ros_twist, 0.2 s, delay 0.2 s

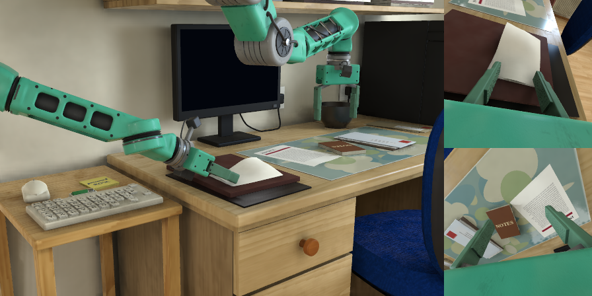R 366 -594 125, 0 0 -100, -21 98 0, 104. L 138 -254 29, 41 -77 -49, -88 -48 1, 65. Base. Camera -958 -116 360, 97 -11 -23, -12 -99 0

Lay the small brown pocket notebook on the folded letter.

right_twist: {linear: {x: 0.000, y: 0.000, z: 0.000}, angular: {x: 0.00, y: 0.00, z: 0.00}}
right_gripper: {position: 0.104}
left_twist: {linear: {x: -0.036, y: 0.002, z: 0.000}, angular: {x: 0.00, y: 0.00, z: -0.10}}
left_gripper: {position: 0.065}
cmd_vel: {linear: {x: 0.008, y: -0.016}, angular: {z: 0.11}}
